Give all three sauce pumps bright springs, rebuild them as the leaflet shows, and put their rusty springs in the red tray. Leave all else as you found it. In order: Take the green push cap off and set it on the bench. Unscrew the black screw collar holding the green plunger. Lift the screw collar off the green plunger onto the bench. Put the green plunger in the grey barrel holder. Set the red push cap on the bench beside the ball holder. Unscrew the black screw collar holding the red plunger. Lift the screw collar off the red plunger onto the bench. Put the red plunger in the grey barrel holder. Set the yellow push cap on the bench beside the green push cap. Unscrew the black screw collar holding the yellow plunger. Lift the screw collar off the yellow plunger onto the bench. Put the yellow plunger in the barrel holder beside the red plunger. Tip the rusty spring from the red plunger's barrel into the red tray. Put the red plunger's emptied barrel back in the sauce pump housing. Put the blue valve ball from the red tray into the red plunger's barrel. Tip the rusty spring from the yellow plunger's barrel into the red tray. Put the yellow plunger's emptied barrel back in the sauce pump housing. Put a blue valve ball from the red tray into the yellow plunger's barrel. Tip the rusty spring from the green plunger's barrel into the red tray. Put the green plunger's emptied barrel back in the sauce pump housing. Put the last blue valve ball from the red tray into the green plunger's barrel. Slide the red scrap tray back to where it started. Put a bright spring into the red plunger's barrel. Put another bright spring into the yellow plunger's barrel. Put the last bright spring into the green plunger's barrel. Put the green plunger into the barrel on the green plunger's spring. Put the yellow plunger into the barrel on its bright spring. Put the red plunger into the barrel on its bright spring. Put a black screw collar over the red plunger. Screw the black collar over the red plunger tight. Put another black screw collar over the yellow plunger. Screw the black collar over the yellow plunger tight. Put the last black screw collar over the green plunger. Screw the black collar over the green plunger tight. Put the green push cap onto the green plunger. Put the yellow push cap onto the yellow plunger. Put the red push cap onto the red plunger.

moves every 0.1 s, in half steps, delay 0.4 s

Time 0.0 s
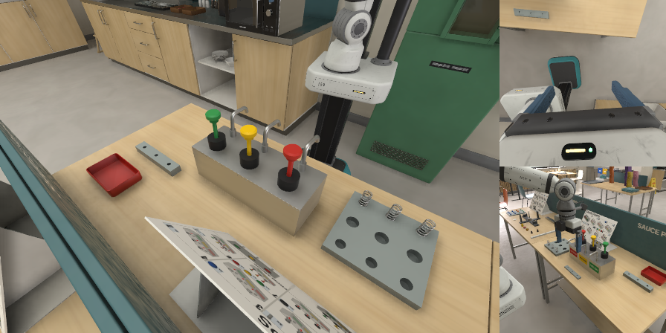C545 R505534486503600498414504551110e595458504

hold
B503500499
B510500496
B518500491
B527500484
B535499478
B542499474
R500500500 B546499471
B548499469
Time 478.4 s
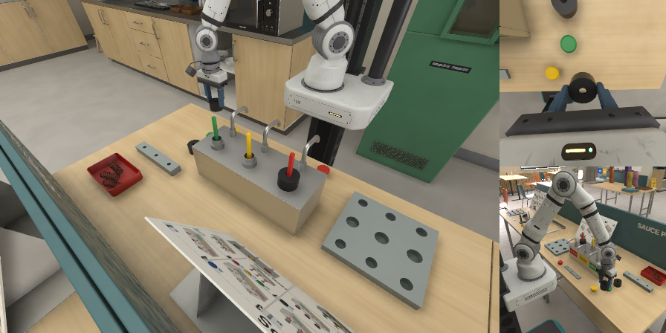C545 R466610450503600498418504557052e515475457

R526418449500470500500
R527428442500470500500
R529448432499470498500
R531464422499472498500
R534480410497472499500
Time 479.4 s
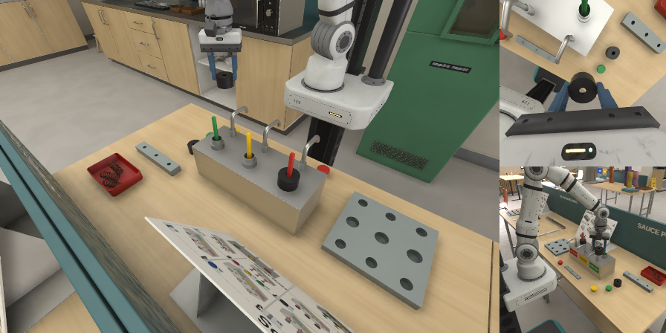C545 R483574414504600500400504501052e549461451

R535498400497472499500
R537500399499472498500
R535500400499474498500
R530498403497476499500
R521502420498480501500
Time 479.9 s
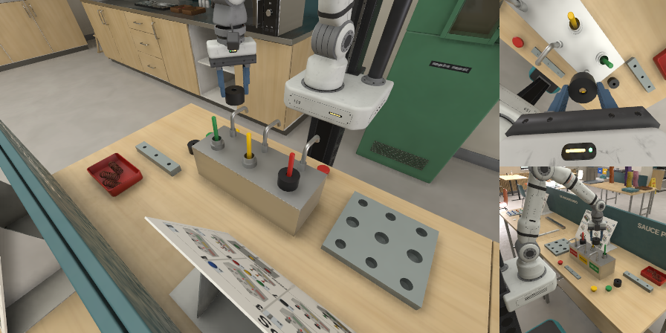C545 R492573387504600501403504475052e548463441

R515508444500484500500
R509516469
R502522486497498499500
R500526496
R500528500
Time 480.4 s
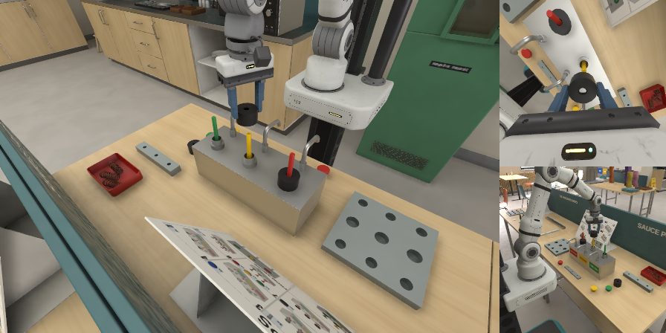C545 R499573365504600502410504456052e546466431

R500528500
R500526500
R500524500
R500520500
R500512500
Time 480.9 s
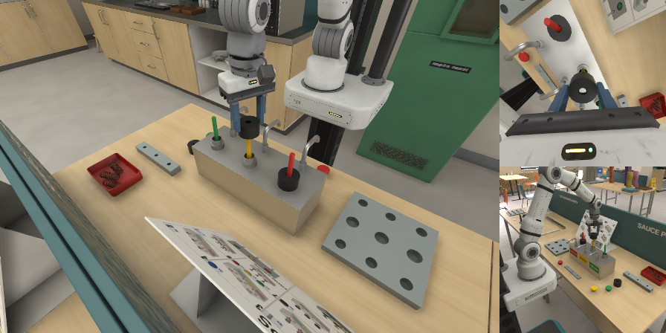C545 R499580362504600501411504454052e544469426

hold
hold
hold
R500504500
R500508500
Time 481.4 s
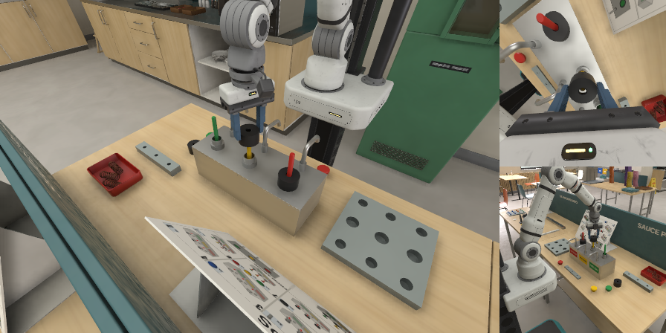C545 R499585362504600501411504454052e543470424

R500512500
R500512500
R500512500
R500514500
R499522503
R499530503
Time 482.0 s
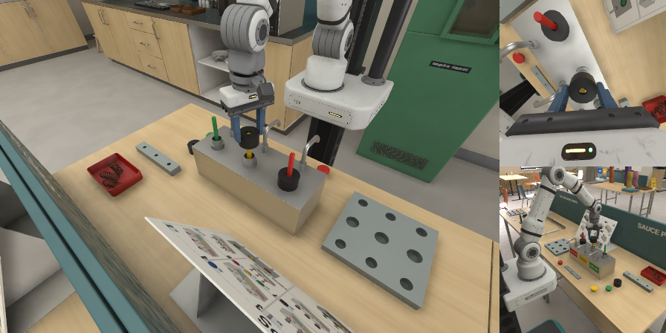C545 R499587362504600501411504454052e542471423

R498534501
R500534500
R501532502
R501528502
R500520500
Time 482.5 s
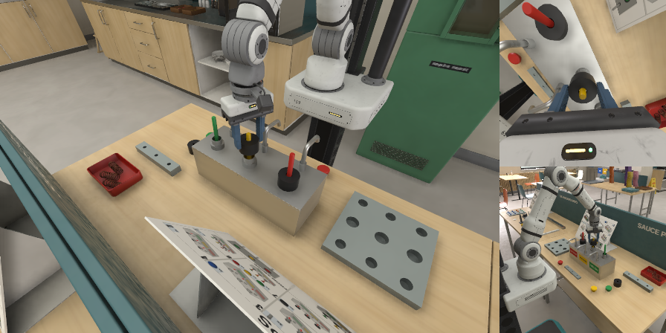C545 R499594362504600501411504454052e539473420

R499512498
R500508500
R500508500
R500510500
R500508500
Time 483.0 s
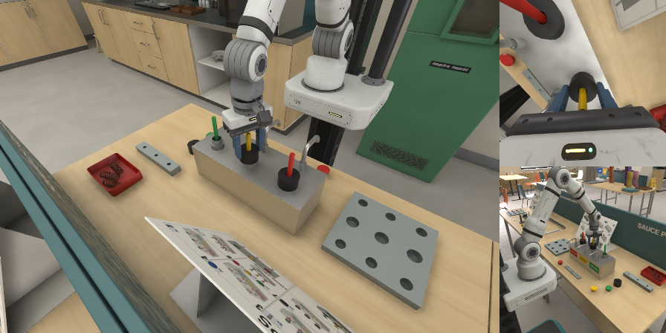C545 R499601362504600501411504454052e537476417

R500504500
hold
hold
R498504501501516502500
R500504500501536502500
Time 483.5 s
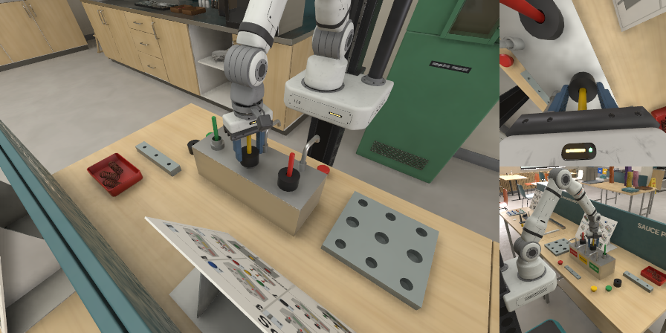C545 R499602362504600501411505454052e537477416

R500506500501566502500
R500504500501594502500
R500504500500606500500
R499504498500608500500
R499504498502610499500
R500504500502610499500
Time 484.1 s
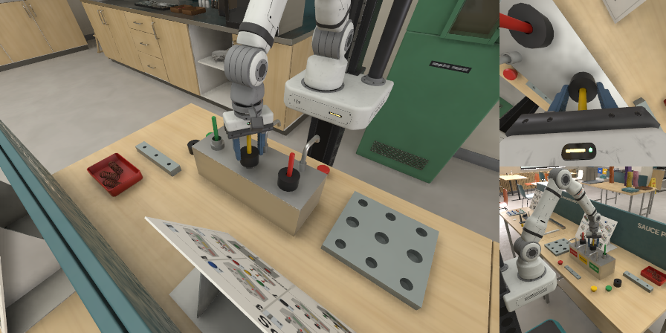C545 R499602362504600500401504489052e537477416

R500504500502608499500
R500504500500608500500
R500504500502610499500
R500502500502610499500
R500502500502610499500
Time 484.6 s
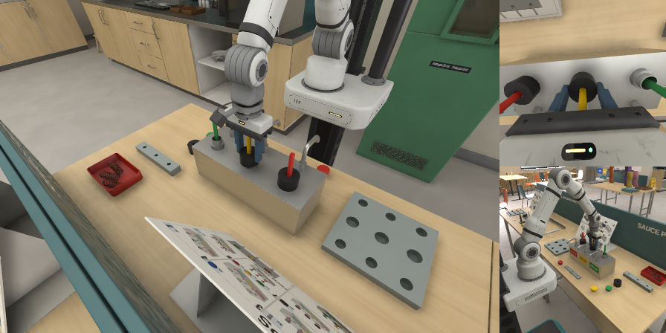C545 R499603363503600496438504578052e537477416

R500502500502608499500
R500502500502608499500
R500502500502608499500
R500502500502608499500
R500502500502608499500
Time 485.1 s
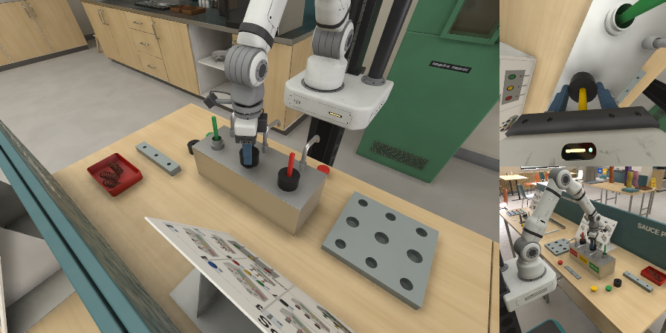C545 R499603363499600496533504594052e537477416

R500502500502608499500
R500500500502604499500
R499500498501578497500
R499502498501550497500
R499502498501526497500
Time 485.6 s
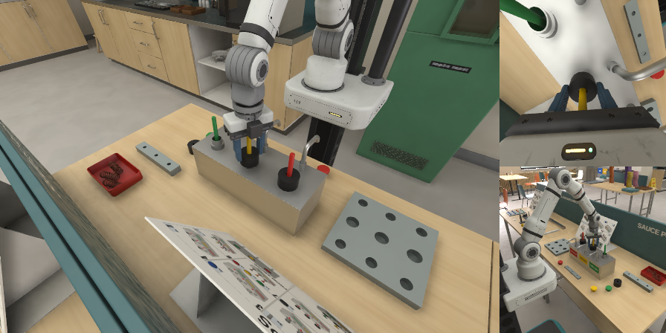C545 R500603364496600499598504522052e537477416

hold
hold
R499502498499498498514
R499502498499498498512
hold
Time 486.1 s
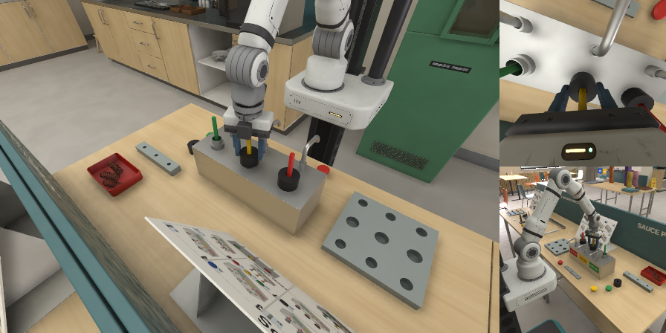C545 R500603363496600501595504469052e537477415

hold
R501498502500498500500
R500498500500484500500
R500498500500464500500
R500500500500434500500
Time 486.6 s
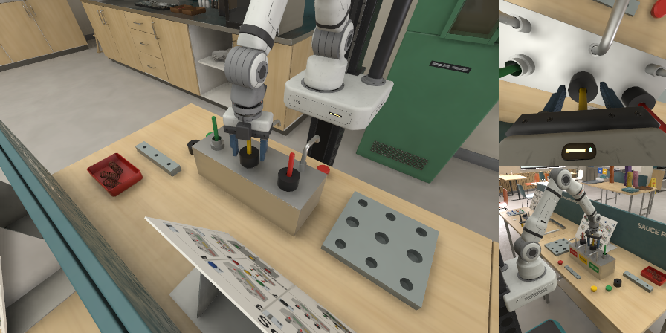C545 R500603363497600501595504470066e537477415

R500500500500408500500
R500500500500394500500
R500500500500392500500
R501500502500392500500
R501500502500394500500
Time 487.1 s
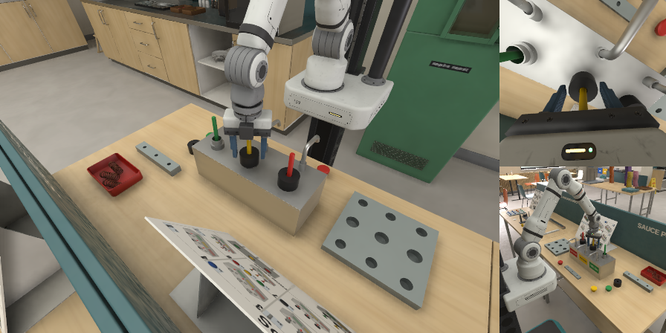C545 R500603363496600500600504506064e537477415

R501498502499394498500
R500498500499392498500
R500500500500392500500
R502500499500392500500
R502500499500394500500
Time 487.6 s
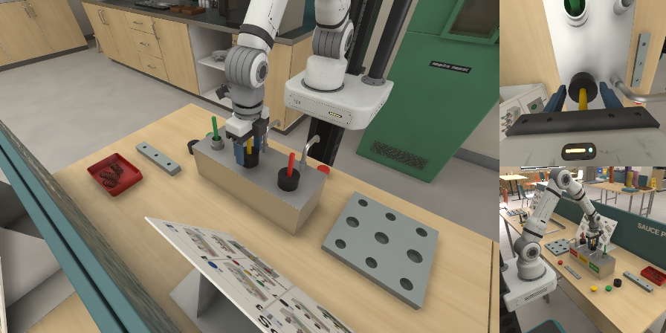C545 R499603364498600497548504588064e537477415

R500500500500394500500
R498500501500392500500
R500498500500392500500
R500500500500394500500
R500500500500394500500
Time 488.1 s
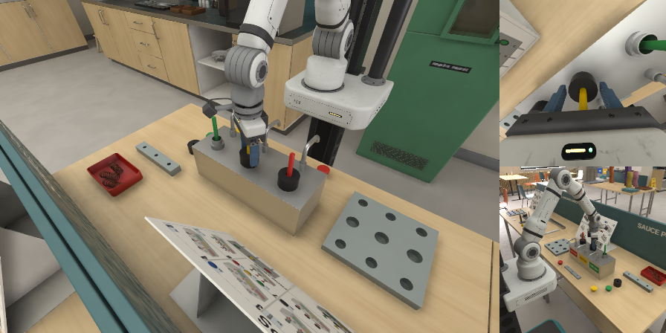C545 R499603363502600497461504592064e537477415

R500500500499392498500
R500500500499392498500
R500500500498392501500
R500500500498392501500
R501498502500394500500
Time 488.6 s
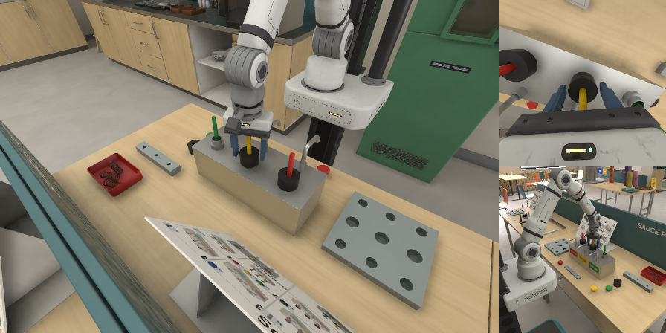C545 R499603362504600500400504506064e537477415

R501498502500394500500
R500500500500392500500
R500500500500392500500
R500500500498394501500
R500500500498398501500
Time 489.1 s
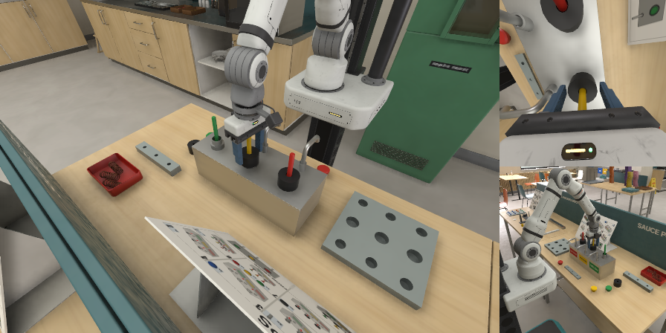C545 R500603362503600503442504419064e537477415

R500500500500422500500
R500500500500450500500
R500500500500476500500
R501498502500492500500
hold
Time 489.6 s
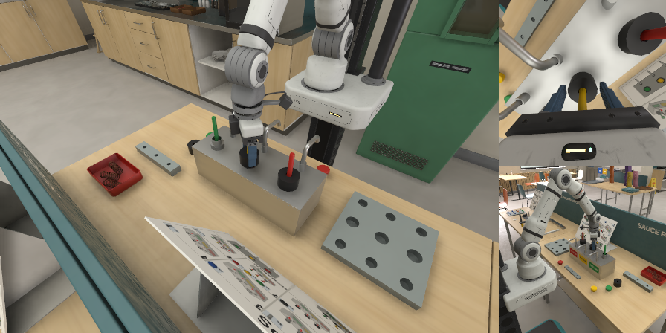C545 R500603363499600504534504406064e537477415

R500500500500500500460
R500500500500500500460
R500500500500500500460
R500500500500500500460
R500500500500502500460
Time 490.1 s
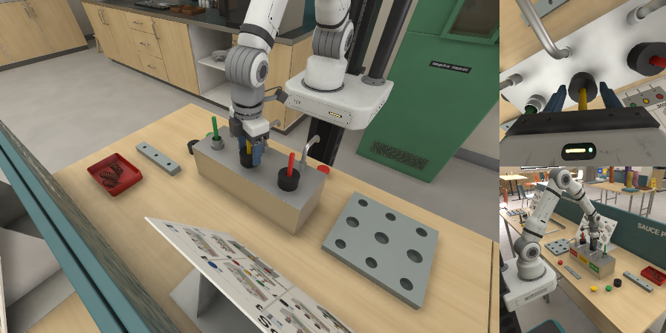C545 R500603363498600504549504413064e537477415

R500500500500502500490
R500500500500502500490
R500500500500516500490
R500502500500536500500
R502502499500566500500
